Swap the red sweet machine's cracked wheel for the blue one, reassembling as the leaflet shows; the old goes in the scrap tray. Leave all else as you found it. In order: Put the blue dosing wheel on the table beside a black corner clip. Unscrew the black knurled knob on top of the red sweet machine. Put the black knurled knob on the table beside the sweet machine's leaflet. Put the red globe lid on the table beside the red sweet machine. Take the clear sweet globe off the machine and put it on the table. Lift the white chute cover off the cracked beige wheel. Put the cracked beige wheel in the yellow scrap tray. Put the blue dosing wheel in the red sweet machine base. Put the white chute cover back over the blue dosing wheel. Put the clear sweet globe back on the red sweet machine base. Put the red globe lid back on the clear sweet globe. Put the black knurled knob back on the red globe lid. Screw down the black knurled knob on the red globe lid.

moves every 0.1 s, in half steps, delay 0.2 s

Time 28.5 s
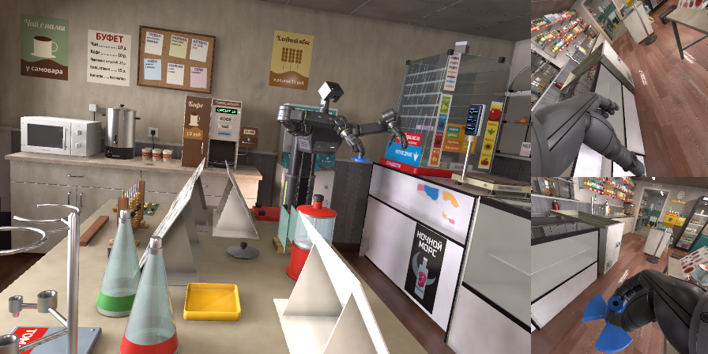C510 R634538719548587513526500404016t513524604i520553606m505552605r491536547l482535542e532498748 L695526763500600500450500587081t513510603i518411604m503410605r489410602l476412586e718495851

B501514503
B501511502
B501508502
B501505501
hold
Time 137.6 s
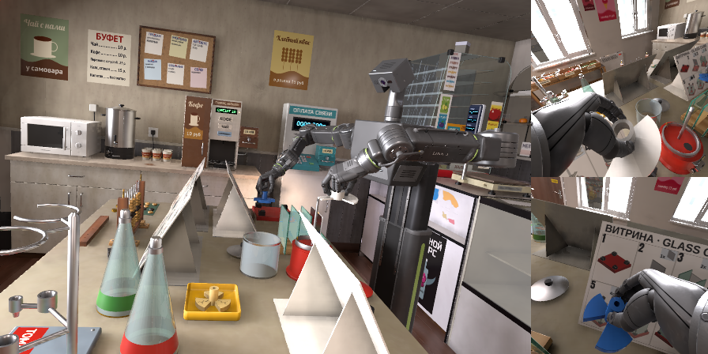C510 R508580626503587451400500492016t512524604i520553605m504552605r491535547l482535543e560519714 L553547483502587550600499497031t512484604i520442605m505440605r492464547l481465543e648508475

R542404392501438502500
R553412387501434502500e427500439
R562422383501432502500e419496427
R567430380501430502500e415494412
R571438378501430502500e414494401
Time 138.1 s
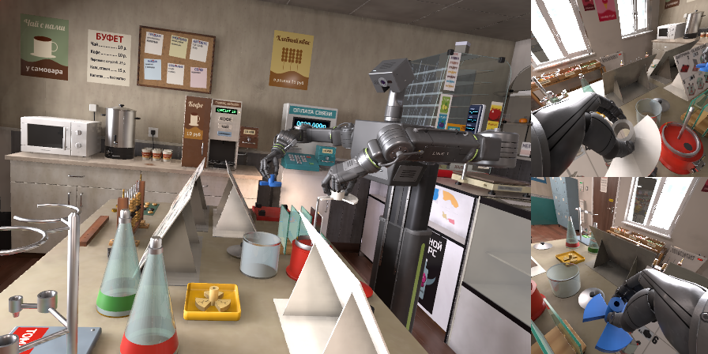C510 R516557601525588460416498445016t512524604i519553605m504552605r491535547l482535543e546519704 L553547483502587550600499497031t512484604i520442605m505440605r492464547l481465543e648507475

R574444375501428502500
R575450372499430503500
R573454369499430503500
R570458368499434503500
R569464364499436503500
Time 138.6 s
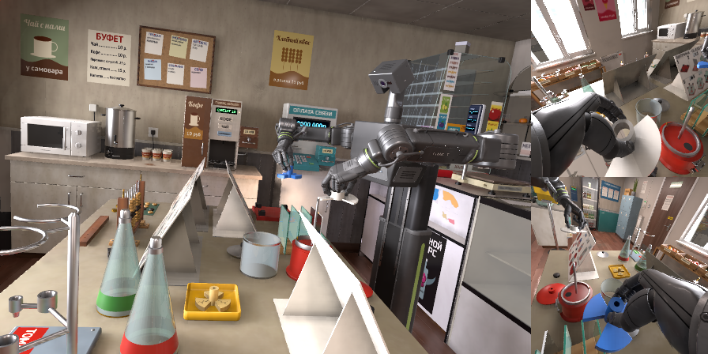C510 R531546576539589477452498412016t512524604i519553605m504552605r491535547l482535543e528518678 L553547483502587550600499497031t512484604i520442605m505440605r492464547l481465543e648509475

R563472360496440502500e473498325
R557480358496446502500e491500321
R549496369496454502500e507504336
R541514386498462501500e519512356
R529534416499472503500
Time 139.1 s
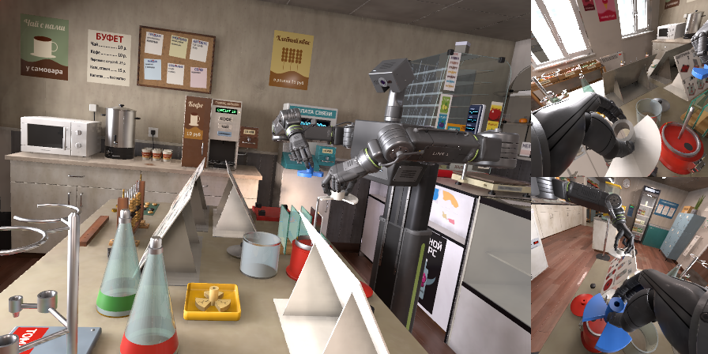C510 R544539546544590496497497400016t512524604i519553605m504552605r491535547l482535543e523518640 L553547483502587550600500497031t512484604i520442605m505440605r492464547l481465543e648507475

R517550446499480503500
R508556474 Lt500485497i498507498m501509497
R503554492498496501500t501518494m501492496r500501499
R500536500
hold
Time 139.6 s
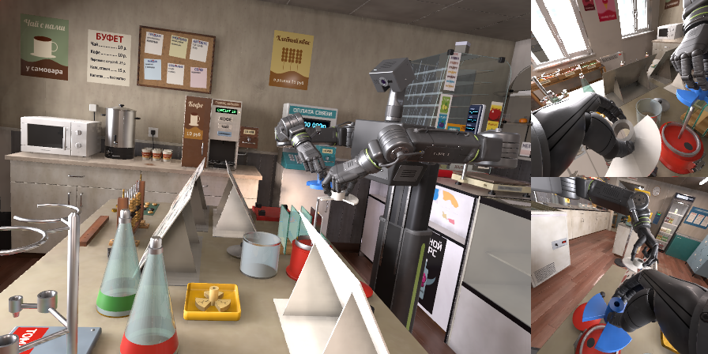C510 R549548531543590504516497401016t512524604i519553605m505552605r491536547l482535543e526523625 L553547483502586550600500497031t511484604i519442605m506440605r492464547l481465543e648507475

hold
hold
hold
R502504504501504506500
R503508505501508513500
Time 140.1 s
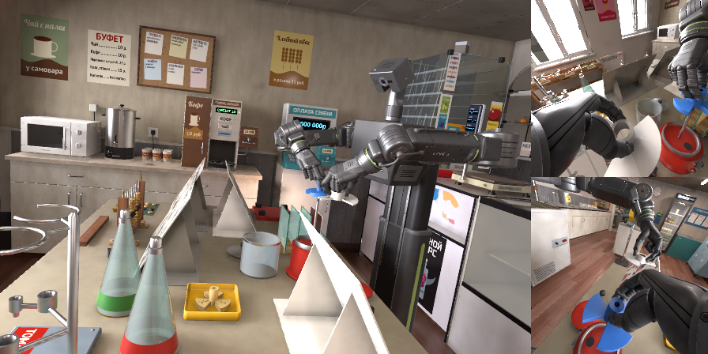C510 R549551531543590504516496401016t511524604i520553605m506553605r491536547l482535543e526524625 L553547483502586550600500497031t511484604i519442605m506440605r492464547l481465543e648507475

R503514505501510513500 Lt503485497m499508498
R503520505502506510500
R500526504
R501534502500502500500
R499552503501500493500e504530500
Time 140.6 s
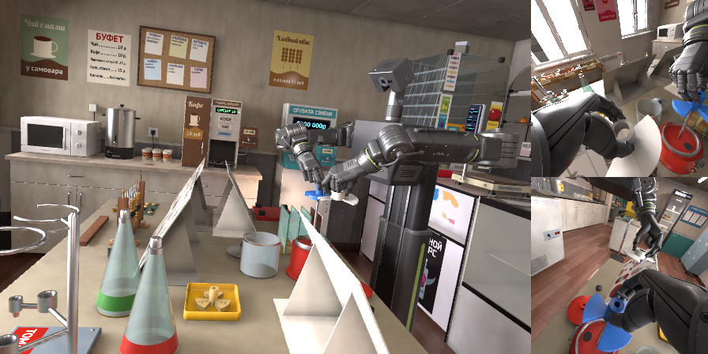C510 R549554531537593503511499401016t511524604i520553605m506553605r491536547l482535543e526524627 L553547483502586550600500497031t512485604i519442605m505440605r492464547l481465543e648507475

R499570503501500488500t504518494m499491496e507542497
R499588503502500486500
R499600503503500488500
R502608504502500490500
R502612504
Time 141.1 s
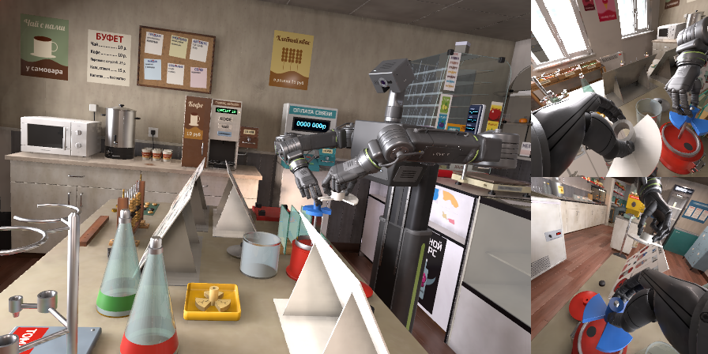C510 R549570531544590505511500401016t512524604i520553605m505552605r491536547l482535543e528533626 L553547483502586550600500497031t512485604i519442605m505440605r492464547l481465543e648508475

R502602504
R502586504e519538493
R502562504
R502540504 Lt500485497i499506499m500508497
R502522504
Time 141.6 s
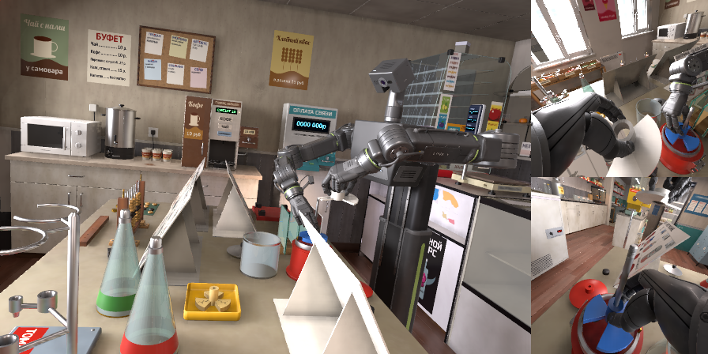C510 R549591531546588505511500401016t512524604i519553605m505552605r491536547l482535543e532544625 L553547483502586550600500497031t512485604i519442605m505440605r492464547l481465543e648508475

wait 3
Rt501514496i499492498m500494498
R501498502t500505499i500497499m500498499
R499498503t500499500i500501500m500501500
R496492502t500499500i500501500
R489476501t500498500i499502500m500502500
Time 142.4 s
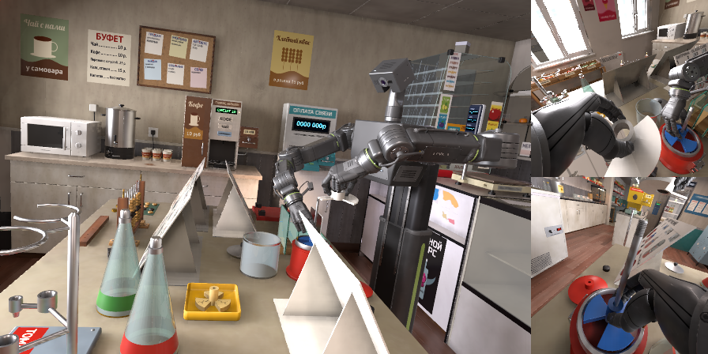C510 R549594531546589505511500401017t512523605i520553606m505553605r491536547l482535543e533546625 L553547483502586550600500497031t511484604i519441605m506440605r492464547l481465543e648508475

R480456500t500498500i500502500m500503500 L502496508
R471440500t500495500i500506500m500507500r500499501l500500501 L498494529498506501500
R465434501t500490500i500511500m500511500l501498502 L497490559496512502500
R453440504497500504500i500511500m500511500r500498505l500499504 L495488597492524502500
R442452512495496509500r500499504l500499503 L495486626488534503500t502484497i499507498m500509497
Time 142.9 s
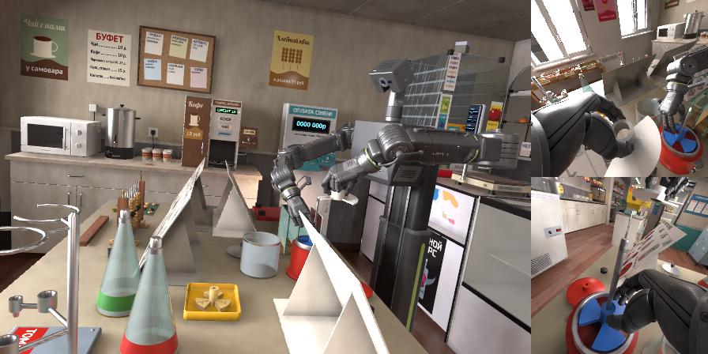C510 R545587530546589505511500401027t512519605i520558606m505558605r491536547l482535543e531541625 L552546485503587550600500495031t511484604i519442605m506440605r492464547l481465543e648508475

R418462523486490522500 L495490644486538504500t502482496i499508498m500510497
R398474532476484533500r500500502l500500501 L495496650487536506500t503480495i499509498m500511496e454478502
R390488543467480542500l501500501 L494506642493526503500t503479495e453476502
R395502549464478546500r500500502l501500501 L493514627e455476503
R407520552465480543500r500500502l500500501 L492524601t502479495
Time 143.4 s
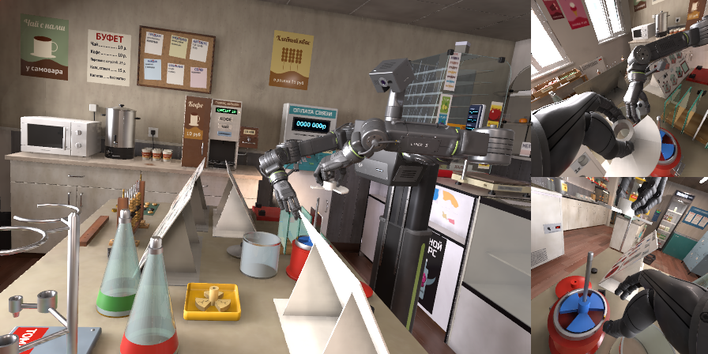C510 R525578535530595496520490403044t512511605i520568606m505568605r491534552l482533547e528538629 L551545516511591539595501470031t512484604i519442605m506440605r492464547l481465543e641504475

R421534553466482536500l500500501 L494532576
R440544541473486528500r500500502l500500501e507532534 L495544546501500502500
R461550529480490518500l500500501e508528518 L497554526
R481550516490494511500l500500501e510524502 L499564512
R494546507 L503574505t501482496i499508498m499510497
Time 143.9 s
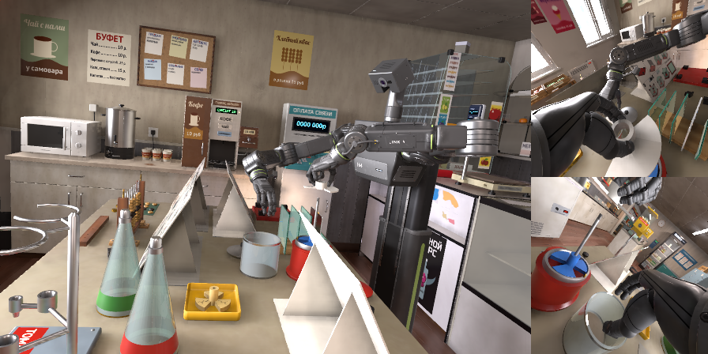C510 R508584543508597477536476410044t512511605i520568606m505568605r492534555l482533549e528544639 L549552530512591539595501468031t512484604i519442605m506440605r492464547l481465543e633503476

R501530502l501500501 L502590504t501484497i499507498m499509497
L503602501t501482496i499508498m499510497
R502504504 L501604502t501480495i499509498m500511496
L501596502t502479495e470530503
L502574504
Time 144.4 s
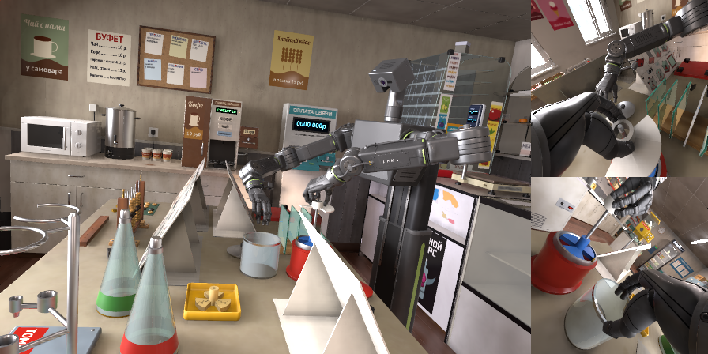C510 R506592544505597474538474411044t512511605i520568606m505568605r492534555l482533550e530547638 L549571531512591539595501468031t512484604i519442605m505440605r492464547l481465543e629510476

L504550503
L504524503
L503510501t501485497i499506498m499508497
hold
Li500506499
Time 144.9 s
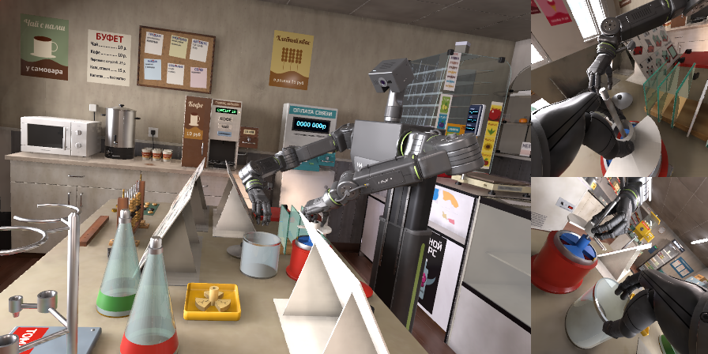C510 R506592544505597474538474411044t512511605i520568606m505568605r492534555l482533550e530547638 L549585531512591539595501468031t512484604i519442605m506440605r492464547l481465543e626513476

hold
hold
L502506504496498500500
L500516504493496499500e487502501
L500526504e487512501
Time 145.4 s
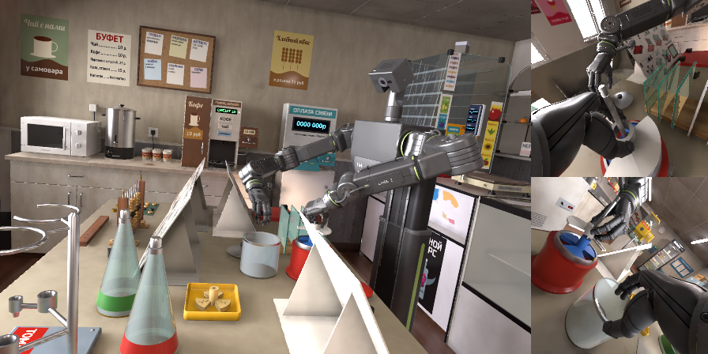C510 R506592544505597474538474411044t512511605i520568606m505568605r492534555l482533550e530547638 L549585531512591539595501468031t512484604i520442605m505440605r492464547l481465543e626513476

L500532504e488518503
L502532504498498501500e488520503
L502528504e488516503
L504526503e490512502
L501520502
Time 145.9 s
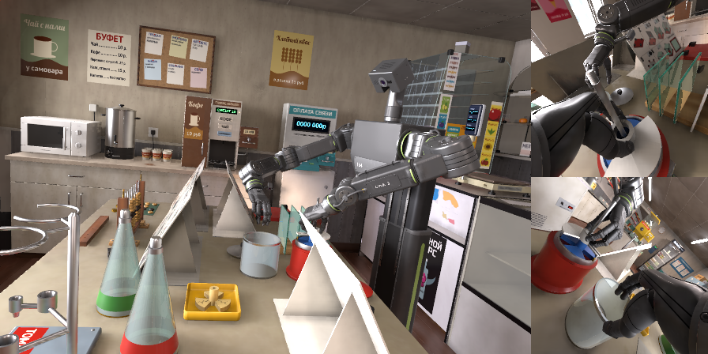C510 R506592544505597474538474411044t512511605i520568606m505568605r492534555l482533550e530547638 L549591531511592537595500470031t512484604i520442605m505440605r492464547l481465543e623516477

L501514502t501484497i499507498m500509498
Lt502481496
Lt502478495i499507498m500509499
Lt503477494
Lt502478495
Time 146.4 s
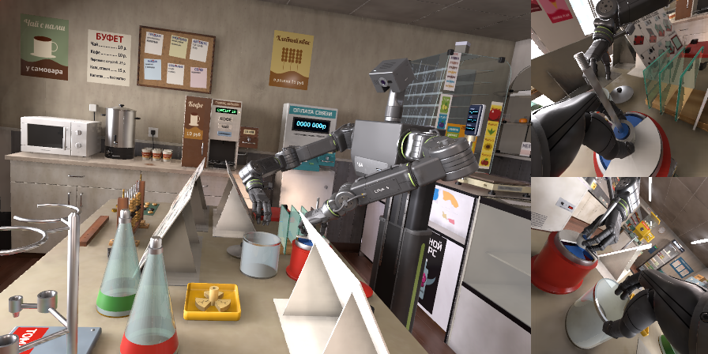C510 R506592544505597474538474411044t512511605i520568606m505568605r492534555l482533550e530547638 L549594531510593537596501471030t512486605i520444605m506442603r492464547l481465543e623517477

L504506503
L504494503
L504482503
L501470502t502477494i498507498
L502460504t502481496i498506499m499508498
L502458504t502485497i499506499m499508498
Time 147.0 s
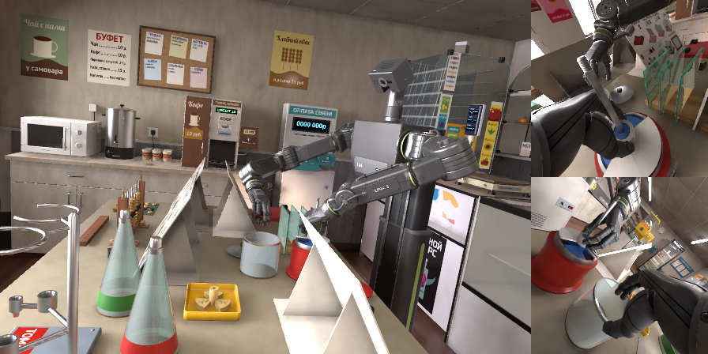C510 R506592544505597475538474411044t512511605i520568606m505568605r492534555l482533550e530547638 L549591531511593536596501471030t512484604i520442605m506440605r492464547l481465543e624516477

L504462505
L502474504
hold
hold
hold
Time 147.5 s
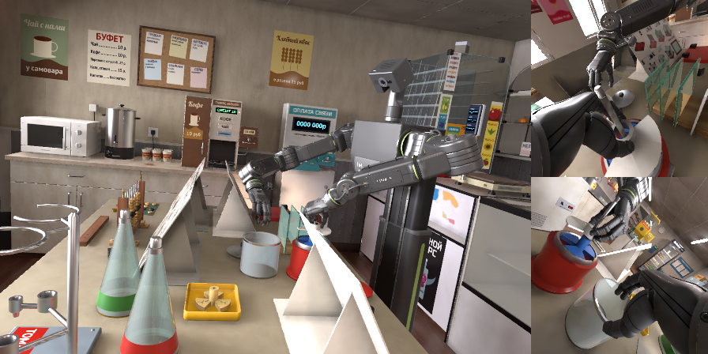C510 R506592544505597474538474411044t512511605i520568606m505568605r492534555l482533550e530547638 L549585531511593536596500471031t512484604i520442606m505440606r492464547l481465543e626513476

L503514501
L504530503499500503500
L504540503
L502540504
L501534502e482510504
L502528504
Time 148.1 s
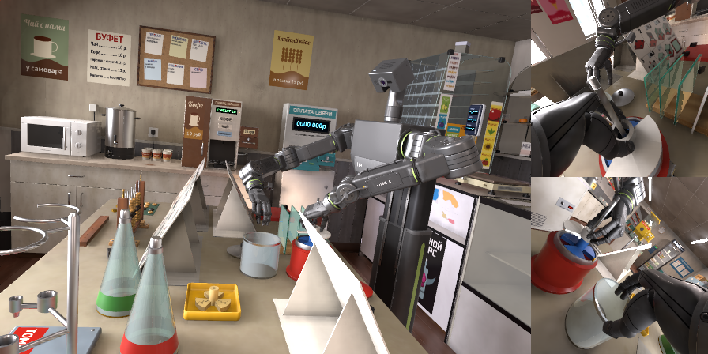C510 R506592544505597474538474411044t512511605i520568606m505568605r492534555l482533550e530547638 L549590531510593536596501471031t512484604i520442606m505440606r492464547l481465543e625516476

L501518502
Lt501483497i499508498m500510497
Lt501485497i499507498m500509497
hold
hold
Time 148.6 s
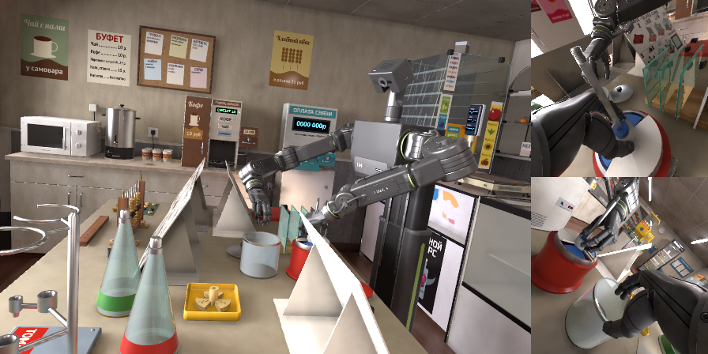C510 R506592544505597474538474411044t512511605i520568606m505568605r492534555l482533550e530547638 L549595531510593536596501470031t512484605i520442605m506440606r492464547l481465543e623517477

Lt501492499i499503499m500504499
L503496501t500499500i500500501m500500501
Lt500501500i500499500m500499500
L502492499t500502500i500499500m500499500
L499474494i500498499m500498499
L497454488t500502500i500497500m500497500
L495438480t500507500i500490500m500492500r500500501l501502502
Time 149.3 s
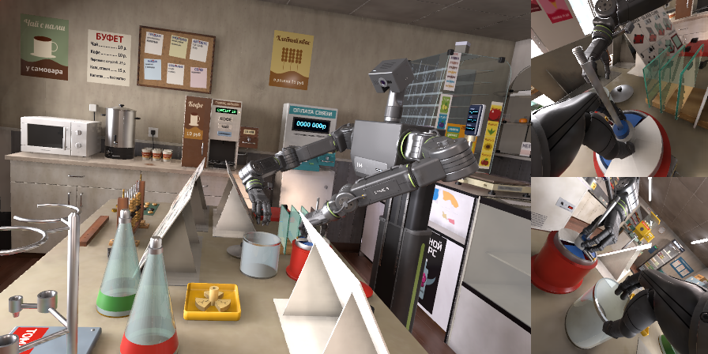C510 R506592544505597474538474411044t512511605i520568606m505568605r492534555l482533550e530547638 L549594531510593536596501471035t512487605i520440606m506438606r492464547l481465543e624517477

L494432472t501508500i500489500m500491500r500502505l500501502
L495442461t501505500l500502505
L500458447r500501503l500500503
L515482433m499499500r500500502
L534502427498500501500r500500502l501500501e548508495
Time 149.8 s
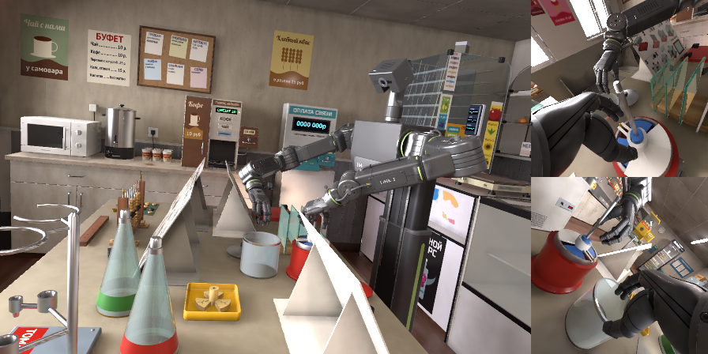C510 R506592544505597474538474411044t512511605i520568606m505568605r492534555l482533550e530547638 L548582524510593536596501471053t512494605i520428605m506429606r492466552l481467546e630514475

L560522425492502502500l500500501
L584536430485502505500r500500502l500500501
L606550439472506506500r500500502l500500501
L618556449461508512500l500500501
L618554460457510511500
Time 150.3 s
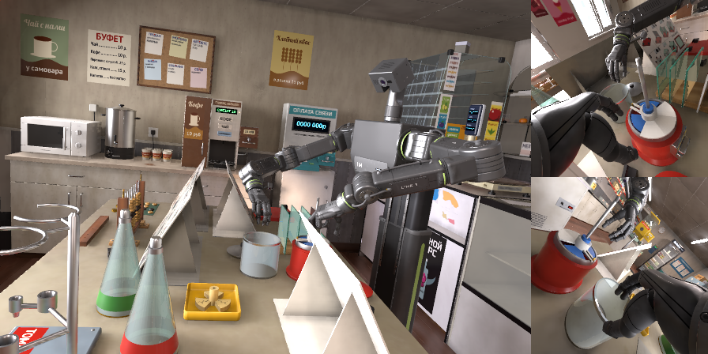C510 R506592544505597474538474411044t512511605i520568606m505568605r492534555l482533550e530547638 L559585508508595531595502470053t513494605i520428605m505428606r492466554l482466548e647516475

L610546466459510512500
L589532474471508509500l501501501
L567522482480506505500
L538512491
hold
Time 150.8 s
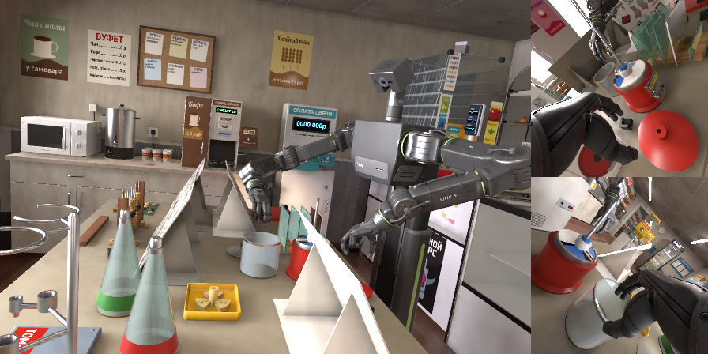C510 R506592544505597474538474411044t512511605i520568606m505568605r492534555l482533550e530547638 L582595498500600504593501464053t513494605i520428605m505428606r492466555l482467550e669518480

hold
R501498502 L501498502
hold
hold
Rt500498500i500503500m500501500r500499501
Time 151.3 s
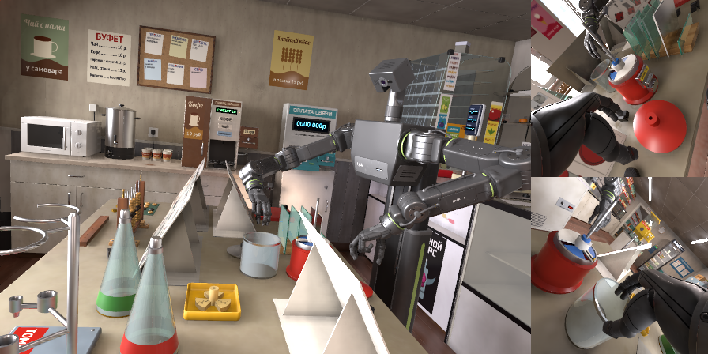C510 R506592544505597474538474411044t512511605i520568606m505568605r492534555l482533550e530547638 L585597497500600501593500463053t513494605i520428605m505428606r492466555l482467550e671518481

Rt500491501i499510501m499507501r500497510l500499503
Rt500484500i498514500m499515501r499510534l501500521
Rt500482498i498517498m498519500r496539545l497519539
Rt500487498i499512498m499515499r498555534l493548533
Rm499508499r499546512l493553514
Rr501520500l498533498
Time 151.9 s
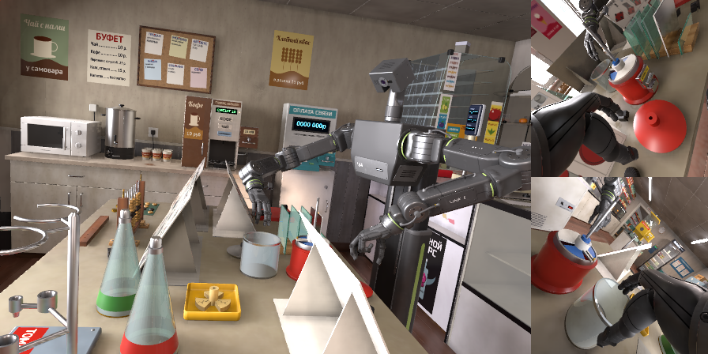C510 R506592544505597474538474411081t512492604i518587605m504587606r489566603l479551589e530547638 L585597497500600501593500463053t513494605i520428605m505428606r492466555l482467550e671518481

Rr501508498l500514495
R502502504t500502501i500495501m500497500r500500499l501489503
R502520504t500508501i500489501m500492500r500494499l500486504
R502540504t500511501i500486501m500488500r500489500l500494503
R502556504t501512501i500488500m500488500r500488500l500497501
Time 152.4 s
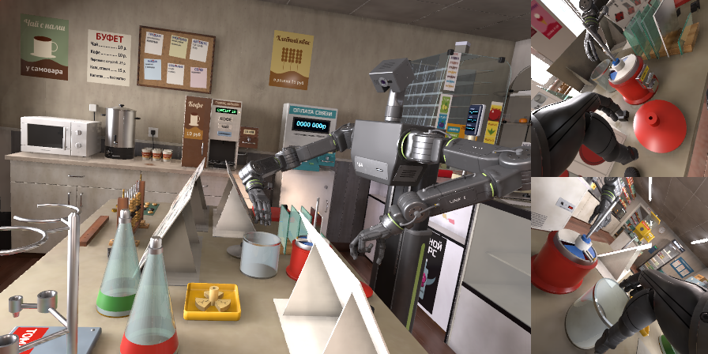C510 R506593544505597474538474411081t512491604i518583605m503586605r490585602l477575591e530547638 L585597497500600501593500463053t513494605i520428605m505428606r492466555l482467550e671518481

R504562503i500489500m500488500r500488500l500494500
R502550504i500489500m500488500r500488500l500488500
R502536504t500503498i500489500m500488500r500488500l500496500
R502518504t499508499i500495500m500493500r500495500l500496500
Rt499510500i500496500m500495500r500495500
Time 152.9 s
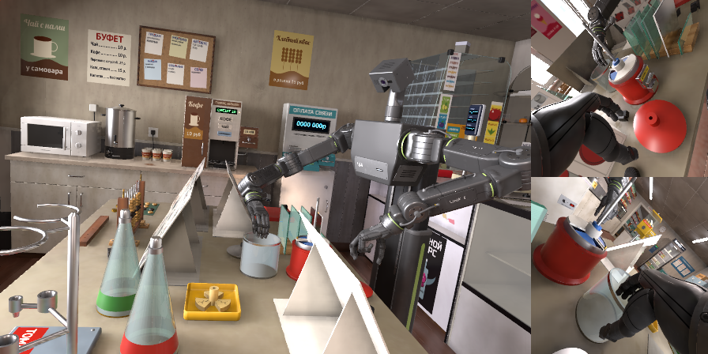C510 R506604544505597474538474411048t513504605i518564606m504567605r490566602l476565592e534552635 L585597497500600501593500463053t513494605i520428605m505428606r492466555l482467550e671518481

Ri500499500m500499500
Rt500504500i500496500m500497500
Ri500499500m500498500
Rt500505500i500497500m500496500r500497500l500497500
R501498502497500499500t500505500i500494500m500495500r500495500l500495500
Rt500505500m500495500r500495500l500495500
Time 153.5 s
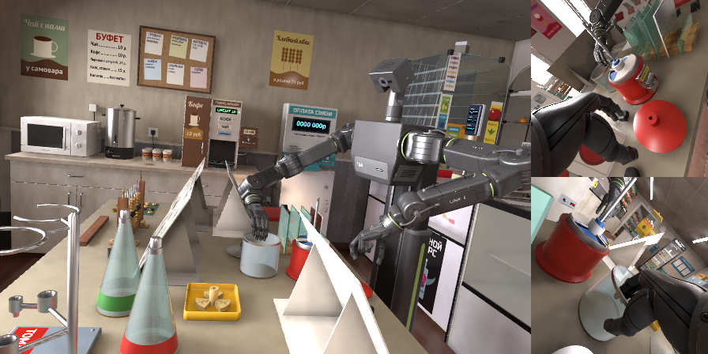C510 R506605544505597474538474411033t512514605i518559606m504561605r490561602l477563592e534553634 L585597497500600501593500463053t513494605i520428605m505428606r492466555l482467550e671518481

R501498502t500506500i500494500m500495500r500495500l500495500
Rt500505500i500494500m500495500r500495500l500495500
Rt500505500i500494500m500495500r500495500l501494500
Rt500505500i500494500m500495500r500495500l501494500
Rt500506500i500493500m500495500r500495500l500494500
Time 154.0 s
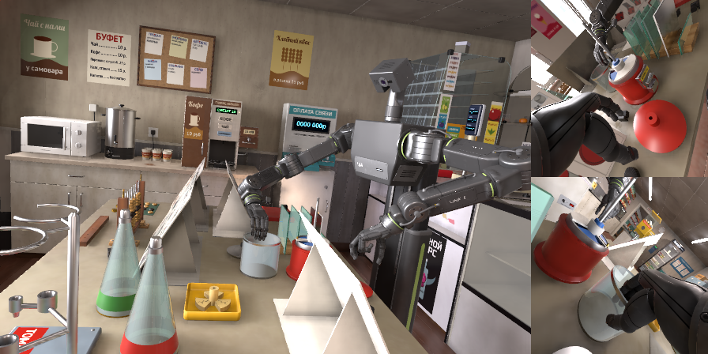C510 R506605544506596473538473412017t513523605i518551606m504553605r490553602l476555592e534553634 L585597497500600501593500463053t513494605i520428605m505428606r492466555l482467550e671518481

Rt500506500i500499499m500495500r500495500l500495500
Rt500506500m500495500r500495500l500495500
Rt500502500m500494500r500495500l500495500
Rt501510496i499493498m500498498r500493500l500495500
Rt503527487i499483494m500495496l501497499
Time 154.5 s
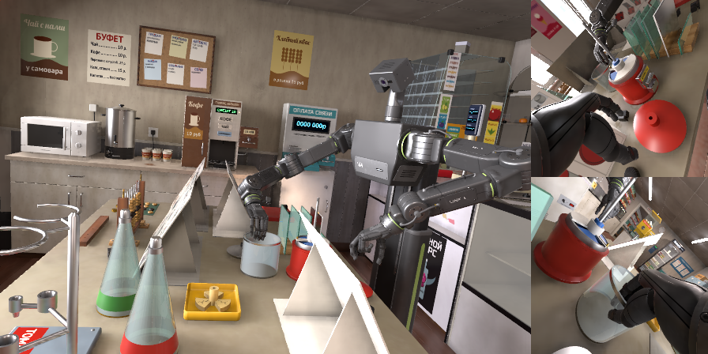C510 R506605544506596473538473412004t513529605i518547605m504544606r490545603l476547592e534553634 L585597497500600501593500463053t513494605i520428605m505428606r492466555l482467550e671518481

Rt506539474i498475488m500492494l501496499
R501496502t506540472i500474486m501492495r501493496l501496499
R501486502t504533480i501476488m501493497l500497499
R502472504t501527485i499479490m501496498r501495497
R502456504
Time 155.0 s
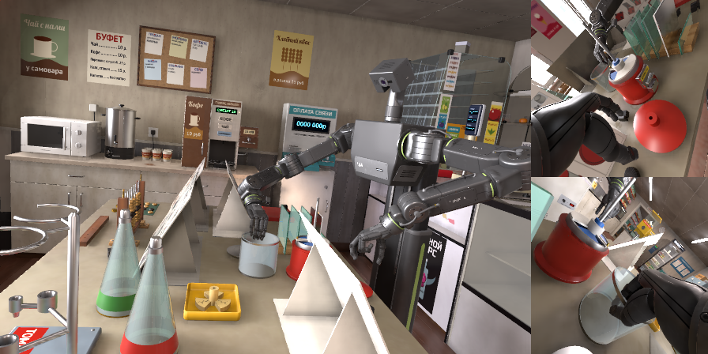C510 R506605544506596474538474411000t515534603i517545606m505541603r489539602l477542592e534553634 L585597497500600501593500463053t513494605i520428605m505428606r492466555l482467550e671518481

R502444504r501497499l498500500
R502442504t501531482i498478489e483474515
R501448502t501534478i497476487m500495497r501496498
R502466504t502537475i497474485m500494497r501495497l499498500
Rt503538473i498473484m500493496
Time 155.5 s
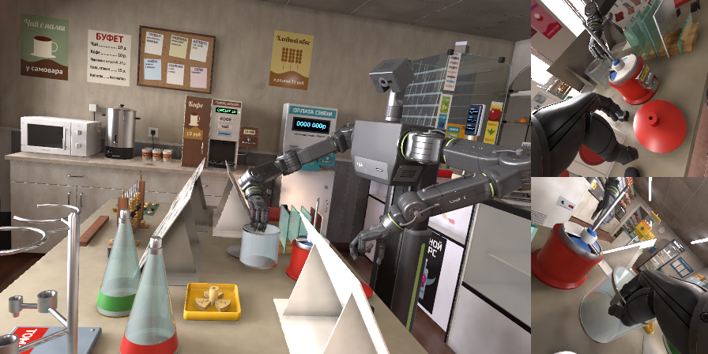C510 R506596544505596474538474411000t515533604i518544606m504541603r489539602l477543592e531548638 L585597497500600501593500463053t513494605i520428605m505428606r492466555l482467550e671518481

R502492504
Rt502538473m501494496l499498500
hold
R502494504i498472483r502496498
R505472506500504500500
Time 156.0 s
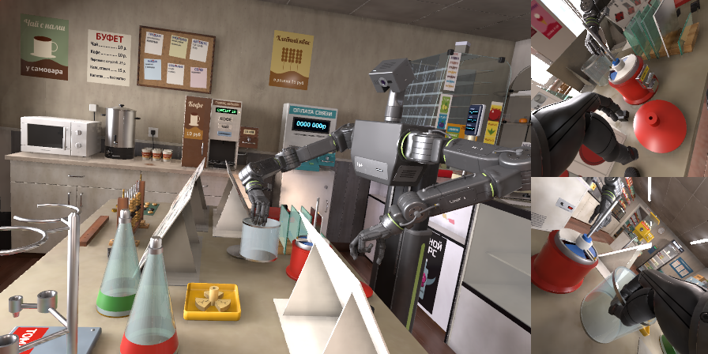C510 R506593544506596474538474411000t516534603i517544606m505540603r489538602l477541592e530547638 L585597497500600501593500463053t513494605i520428605m505428606r492466555l482467550e671518481

R512446512500510500500
R522408518503518501500
R531382523504526500500e472438564
R539364526504530498500t500538473e472422564
R548358526504530498500
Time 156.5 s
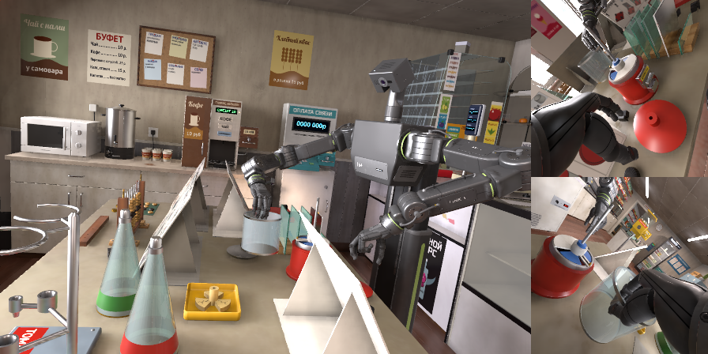C510 R509579547503597476530476408000t516534603i517544606m506540603r490538602l477541592e527541647 L585597497500600501593500463053t513494605i520428605m505428606r492466555l482467550e671518481

R553356524504524498500
R558358524502516499500
R563362521
R571368520e493430510
R579382514499500498500t499538474r500497498l500499499
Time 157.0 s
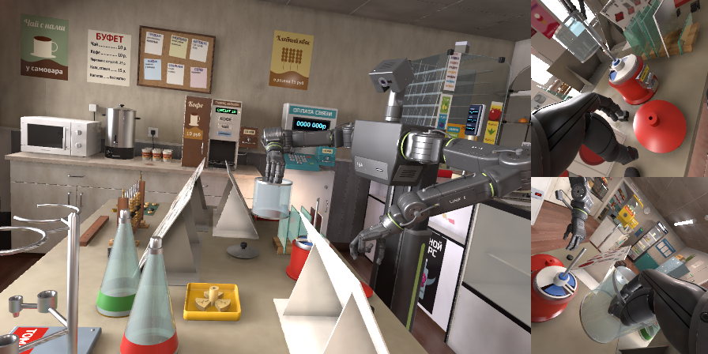C510 R519552551499597478514478403000t516534603i517544606m506540603r490538602l477541592e523524656 L585597497500600501593500463053t513494605i520428605m505428606r492466555l482467550e671518481

R587400506
R596426493
R602450481
R604482471
R595508467
